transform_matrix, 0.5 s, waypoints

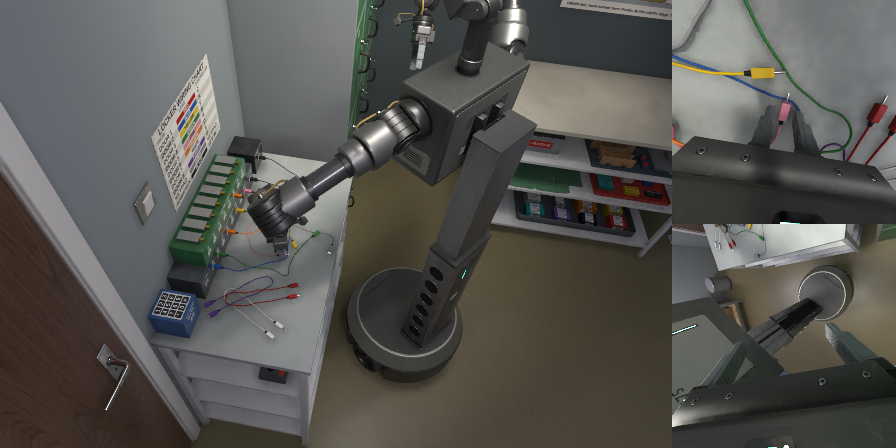R 317 -140 480, -34 44 -83, 59 -59 -55, 110. L 278 495 25, -2 -3 -100, -83 56 0, 26. Base. Camera -506 1050 1348, 44 -46 -77, -68 -73 5
right matrix: 0.732 0.589 -0.343 0.317 0.679 -0.591 0.435 -0.140 0.053 -0.552 -0.832 0.480; gripper: 0.110
left matrix: -0.563 -0.826 -0.020 0.278 -0.826 0.563 -0.029 0.495 0.036 0.000 -0.999 0.025; gripper: 0.026
base: 0.000 0.000 0.000

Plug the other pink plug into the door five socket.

right matrix: 0.732 0.589 -0.343 0.317 0.679 -0.591 0.435 -0.140 0.054 -0.552 -0.832 0.480
left matrix: -0.563 -0.826 -0.019 0.276 -0.826 0.563 -0.027 0.496 0.033 0.000 -0.999 0.016; gripper: 0.000
